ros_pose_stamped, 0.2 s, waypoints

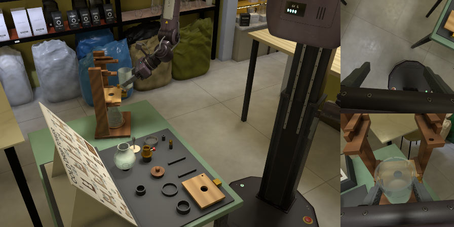R 341 -626 234, 57 -58 -58, -71 -71 0, 57. L 255 198 255, 34 -1 -94, 0 -100 1, 110. Base. Camera 1144 289 866, -64 -53 -56, -63 77 0
right_pose: {position: {x: 0.3406, y: -0.6258, z: 0.2338}, orientation: {x: 0.820, y: -0.340, z: 0.424, w: 0.178}}
right_gripper: {position: 0.0569}
left_pose: {position: {x: 0.2547, y: 0.1980, z: 0.2551}, orientation: {x: 0.985, y: -0.001, z: 0.173, w: 0.003}}
left_gripper: {position: 0.1100}
base: {forward: 0.0000, left: 0.0000, turn_left: 0.000}

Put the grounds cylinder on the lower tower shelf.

right_pose: {position: {x: 0.3537, y: -0.6401, z: 0.2325}, orientation: {x: 0.820, y: -0.341, z: 0.424, w: 0.177}}
right_gripper: {position: 0.0511}
left_pose: {position: {x: 0.2543, y: 0.1981, z: 0.2552}, orientation: {x: 0.985, y: -0.001, z: 0.174, w: 0.004}}
base: {forward: -0.0001, left: 0.0000, turn_left: 0.000}
